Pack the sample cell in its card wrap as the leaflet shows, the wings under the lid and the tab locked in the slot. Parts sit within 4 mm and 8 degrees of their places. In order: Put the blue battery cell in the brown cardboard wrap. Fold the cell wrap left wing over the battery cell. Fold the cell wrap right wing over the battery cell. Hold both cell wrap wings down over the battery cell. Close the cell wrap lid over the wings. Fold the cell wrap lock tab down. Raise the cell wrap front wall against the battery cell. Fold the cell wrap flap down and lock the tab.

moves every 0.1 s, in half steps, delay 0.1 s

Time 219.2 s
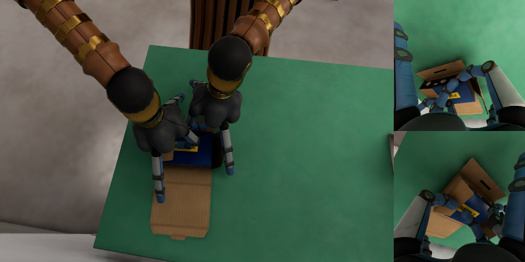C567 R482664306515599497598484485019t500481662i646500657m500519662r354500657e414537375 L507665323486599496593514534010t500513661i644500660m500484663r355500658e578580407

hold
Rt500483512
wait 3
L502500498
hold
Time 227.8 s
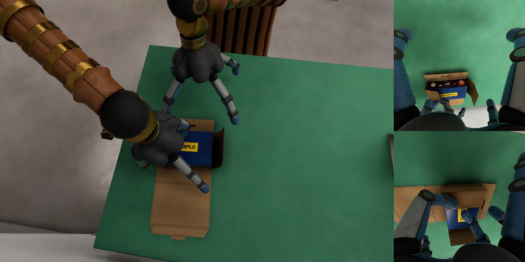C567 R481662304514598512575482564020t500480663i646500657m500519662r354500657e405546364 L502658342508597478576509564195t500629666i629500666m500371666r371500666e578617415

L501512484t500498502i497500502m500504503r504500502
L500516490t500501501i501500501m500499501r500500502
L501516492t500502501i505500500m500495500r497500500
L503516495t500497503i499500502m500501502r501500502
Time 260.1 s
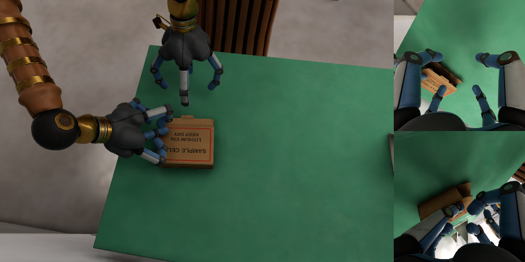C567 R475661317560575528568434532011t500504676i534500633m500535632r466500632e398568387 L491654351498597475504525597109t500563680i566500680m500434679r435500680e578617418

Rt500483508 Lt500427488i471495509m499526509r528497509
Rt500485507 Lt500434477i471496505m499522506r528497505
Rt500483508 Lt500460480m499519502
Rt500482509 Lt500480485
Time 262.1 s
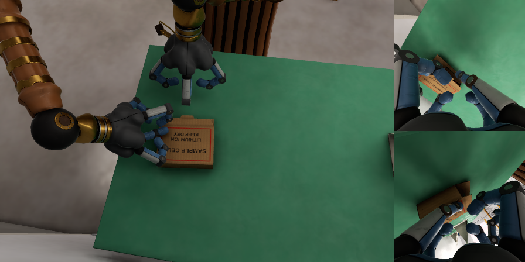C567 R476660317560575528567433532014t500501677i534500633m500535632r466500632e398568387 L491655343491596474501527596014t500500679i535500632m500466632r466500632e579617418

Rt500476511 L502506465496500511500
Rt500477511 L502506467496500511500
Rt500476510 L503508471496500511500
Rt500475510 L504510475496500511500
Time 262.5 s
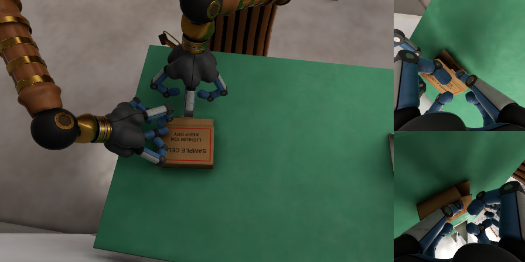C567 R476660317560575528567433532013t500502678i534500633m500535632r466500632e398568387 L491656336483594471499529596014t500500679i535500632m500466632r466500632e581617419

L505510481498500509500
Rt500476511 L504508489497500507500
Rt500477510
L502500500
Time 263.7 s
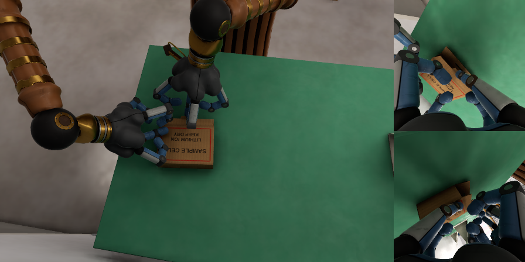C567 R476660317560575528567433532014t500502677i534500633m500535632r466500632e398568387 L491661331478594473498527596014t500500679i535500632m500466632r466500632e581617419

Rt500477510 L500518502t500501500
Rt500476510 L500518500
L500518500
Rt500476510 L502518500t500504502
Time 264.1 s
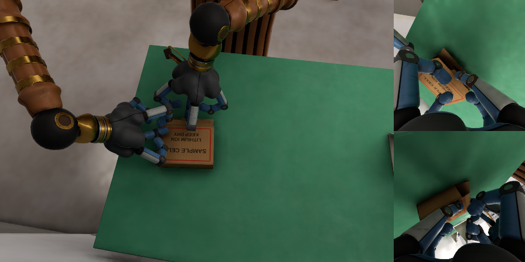C567 R476660317560575528567433532014t500502677i534500633m500535632r466500632e398568387 L491664331478594473498527596011t500497677i535500632m500466632r466500632e582617419

L502514500
Rt500477510 Lt500504503
Rt500478510 Lt500503502
Lt500502501
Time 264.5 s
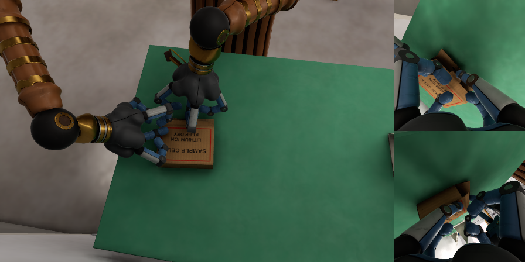C567 R476660317560575528567433532014t500502677i534500633m500535632r466500632e398568387 L491667331478594473498527596016t500502680i535500632m500466632r466500632e582617419

Rt500479510 Lt500499500
Rt500480510 Lt500499499
Rt500478510 Lt500498499
L502496500
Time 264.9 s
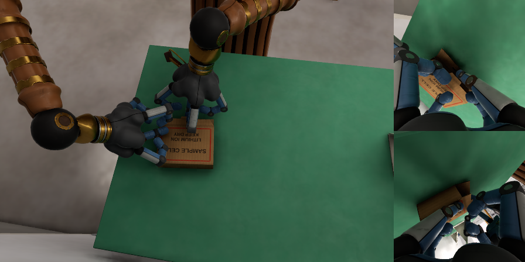C567 R476660317560575528567433532013t500502677i534500633m500535632r466500632e398568387 L491667331478594473498527596015t500501679i535500632m500466632r466500632e582617419

Rt500477510 L501494496
L503494493498498500500
Rt500477510 L503496493494498501500
Rt500476510 L501494494492498501500t500497498
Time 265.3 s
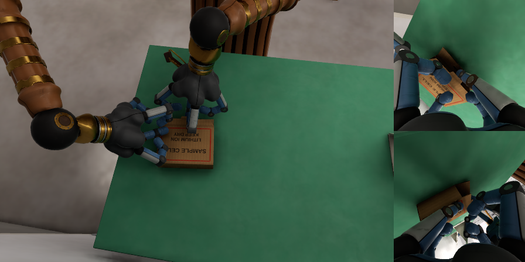C567 R476660317560575528567433532013t500502678i534500633m500535632r466500632e398568387 L491666330478593472497528596017t500503680i535500632m500466632r466500632e582617419

L501494494488498500500
L501494494484496501500t500495497
Rt500476510 L501494496486496501500t500494497
Lt500493496
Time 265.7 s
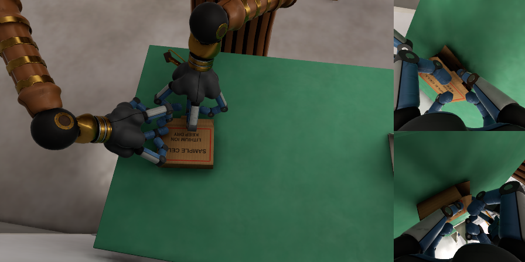C567 R476660317560575528567433532014t500502678i534500633m500535632r466500632e398568387 L491665329478590463495537593018t500503680i535500632m500466632r466500632e583617422

Rt500475510 Lt500493496
hold
Rt500476510 Lt500495498
Rt500476511 Lt500496498
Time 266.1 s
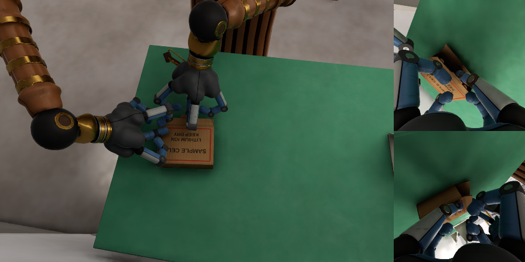C567 R476660317560575528567433532014t500501677i534500633m500535632r466500632e398568387 L491665328479590461495539592014t500500678i535500632m500466632r466500632e583617423

hold
Rt500477510
hold
Lt500498499
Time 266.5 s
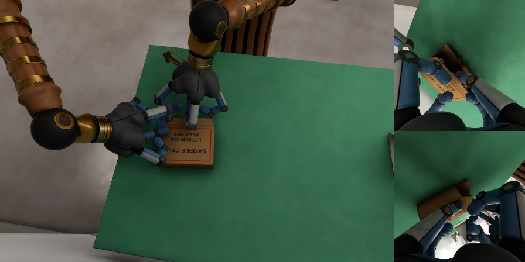C567 R476660317560575528567433532014t500501677i534500633m500535632r466500632e398568387 L491665328479590461495539592013t500498678i535500632m500466632r466500632e584617423

Rt500478510 L503498506493510497500
L504498513484522493500t500499499
L504500522480526489500
Rt500480510 L502502524479526488500t500499500
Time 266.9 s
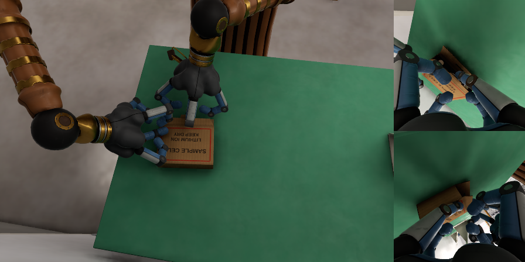C567 R476660317560575528567433532014t500501677i534500633m500535632r466500632e398568387 L491665330478588457506545589012t500498677i535500632m500466632r466500632e585618426

L502500524481526485500t500500501
Rt500483509 L504498524483528485500t500501501
L504494520485528484500t500502501
Rt500481509 L505490517487528484500
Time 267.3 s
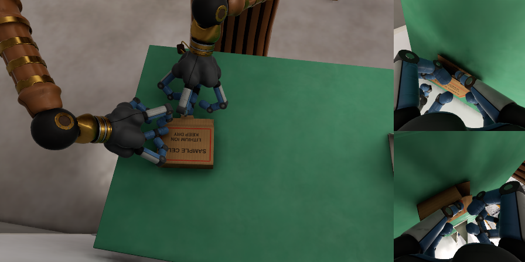C567 R476660317560575528567433532012t500503677i534500633m500535632r466500632e398568387 L492665335478584450530555578013t500498678i535500632m500466632r466500632e589618432

L504486511487528486500
L504488509491528485500
L501488506493528483500
Rt500480509 L500484502495528485500
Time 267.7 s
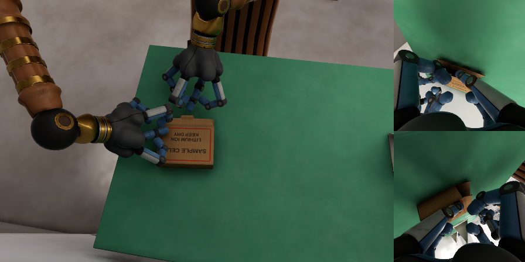C567 R476660317560575528568433532012t500503677i534500633m500535632r466500632e398568387 L493662337476582448552556565014t500500679i535500632m500466632r466500632e591617435

Rt500478509 L500484498497530484500
L499486494497530484500
Rt500477510 L498488490497530484500
Rt500479510 L496490489499530484500
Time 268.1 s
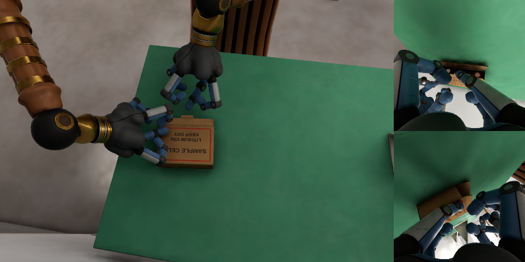C567 R476660317560575528568433532013t500502677i534500633m500535632r466500632e398568387 L492659336475584451572550549014t500500679i535500632m500466632r466500632e590617434

Rt500480510 L496494489501530486500
Rt500478510 L498496488501532486500
L498498488499532486500
L498500488500532488500
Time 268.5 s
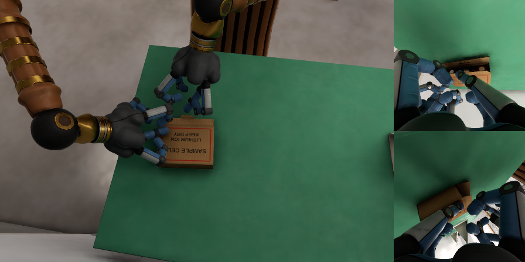C567 R476660317560575528567433532013t500503678i534500633m500535632r466500632e398568387 L491658334474587458587540529014t500500679i535500632m500466632r466500632e588618429

Rt500477510 L498502490502532487500
Rt500476510 L498500488504534487500
L496502491502534489500
Rt500475510 L499504492502532489500
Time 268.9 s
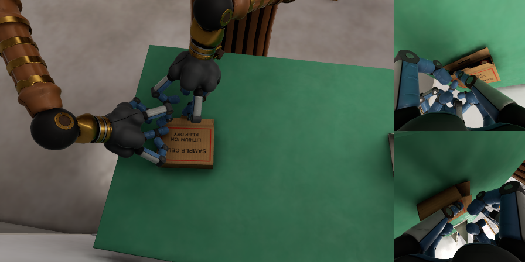C567 R476660317560575528567433532013t500502678i534500633m500535632r466500632e398568387 L490659331473590466595531506014t500500679i535500632m500466632r466500632e585618424

L499508496501522494500
L500514500500508498500
L503522504t500501500
L503526504
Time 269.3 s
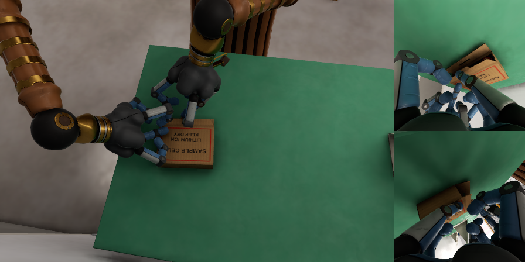C567 R476660317560575528567433532014t500501677i534500633m500535632r466500632e398568387 L490661331472591469596527493013t500499679i535500632m500466632r466500632e583617422

L501526504
L500526502t500504502
L500522502t500505503
Rt500477510 L502518500t500505503
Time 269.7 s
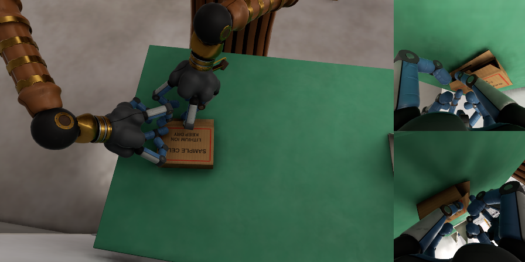C567 R476660317560575528567433532014t500501677i534500633m500535632r466500632e398568387 L490667331472591469596527493012t500498677i535500632m500466632r466500632e584617423

L502512498t500505503
L501506494
L501502496
Rt500477510
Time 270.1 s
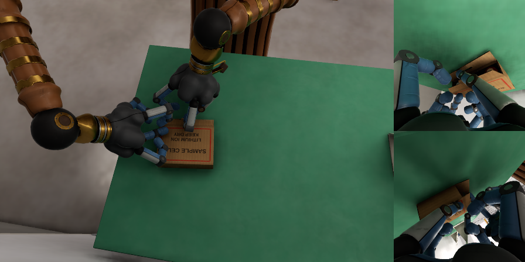C567 R476660317560575528567433532014t500501677i534500633m500535632r466500632e398568387 L490669331472591469596527493016t500501680i535500632m500466632r466500632e584618423

Rt500478510 Lt500501500
Rt500479510
hold
Rt500478510 Lt500501501
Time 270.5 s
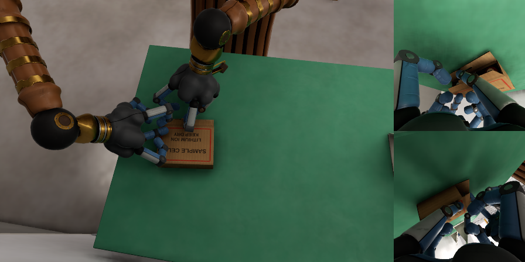C567 R476660317560575528567433532013t500502678i534500633m500535632r466500632e398568387 L490669331472591469596527494015t500501679i535500632m500466632r466500632e584618423

hold
Rt500477510 L503500495
Rt500476510 Lt500501500
L501500494t500501500
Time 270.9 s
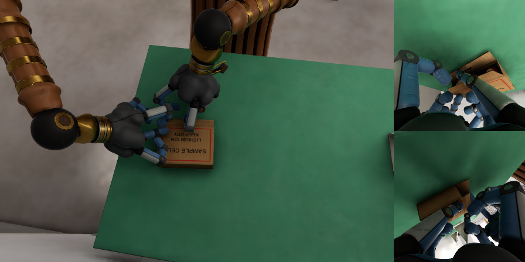C567 R476660317560575528567433532013t500502678i534500633m500535632r466500632e398568387 L490669331472591469596527494015t500500679i535500632m500466632r466500632e584617423

Rt500475510 L501500492
L502500491
hold
hold
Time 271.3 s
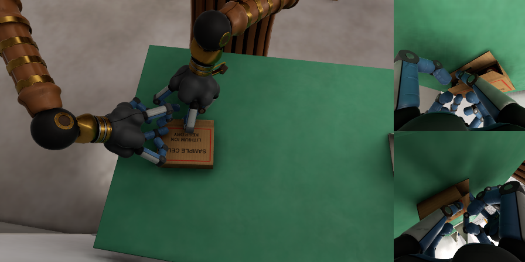C567 R476660317560575528567433532014t500501678i534500633m500535632r466500632e398568387 L490670330472591469596527494014t500500678i535500632m500466632r466500632e584617423

hold
R503514504 L502498491496500501500
R503518504 L502498489494498501500
L502498489494494503500
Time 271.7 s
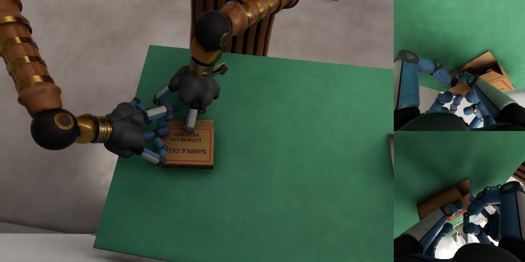C567 R476660317560575528567433532013t500502677i534500633m500535632r466500632e398568387 L490670330472591468596527493014t500500678i535500632m500466632r466500632e584617423

Rt500474511e503500495 L502498491494494503500
R505516505 Lt500501501
hold
Rt500475512 L502496498498500500500
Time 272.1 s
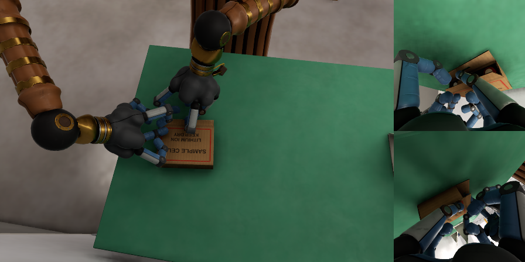C567 R475661316560575528567433532012t500503676i534500633m500535632r466500632e398568387 L490670329472589465596528496014t500500678i535500632m500466632r466500632e585618424

R505514505t500476512
Lt500502501
Rt500472512
Rt500473511
